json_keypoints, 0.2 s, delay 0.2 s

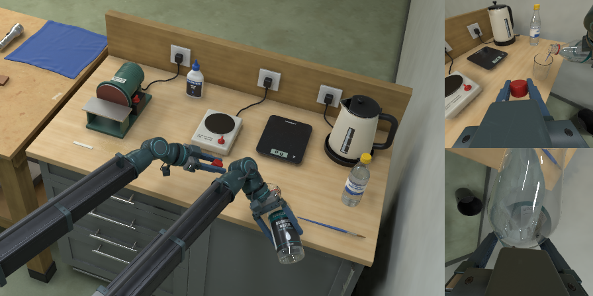R 754 -548 105, -23 -71 -66, 28 -70 65, 75. L 907 -285 145, 50 -71 -50, -82 -58 0, 34. Camera -232 -585 1397, 69 18 -71, 33 -94 8
{"right": {"points": [782.1, -462.7, 184.9, 740.5, -514.7, 74.3, 767.4, -581.4, 136.4]}, "left": {"points": [846.3, -200.1, 205.0, 884.7, -300.5, 145.4, 928.5, -269.6, 145.5]}}

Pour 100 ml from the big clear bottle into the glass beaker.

{"right": {"points": [783.9, -460.8, 187.9, 740.2, -518.5, 83.2, 766.1, -577.0, 139.0]}, "left": {"points": [846.1, -199.8, 205.0, 898.3, -290.7, 145.6, 914.6, -279.1, 145.6]}}
